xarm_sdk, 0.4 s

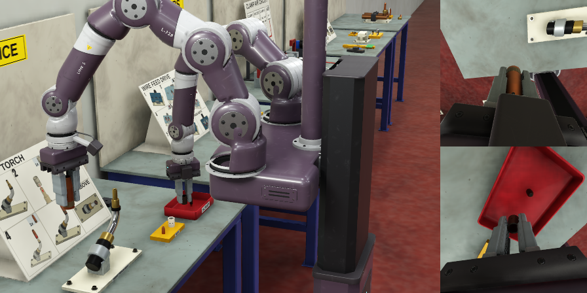R 406 -291 853, 0 0 -100, -76 -65 0, 18. L 424 291 1083, 0 0 -100, -30 -95 0, 25. Base. Camera -404 1474 1668, 34 -88 -32, -93 -36 -1
right.set_servo_cartesian([406.4, -291.3, 852.7, 179.7, 0.0, -49.6])
right.set_gripper_position(164)
left.set_servo_cartesian([424.1, 290.7, 1082.7, -179.9, -0.2, -17.6])
left.set_gripper_position(224)
base.move(0.0, 0.0, 0.0)

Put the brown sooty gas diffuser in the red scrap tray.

right.set_servo_cartesian([406.4, -292.4, 826.8, 179.7, -0.2, -49.6])
right.set_gripper_position(121)
left.set_servo_cartesian([424.3, 290.7, 1082.9, -179.9, -0.1, -17.6])
left.set_gripper_position(0)
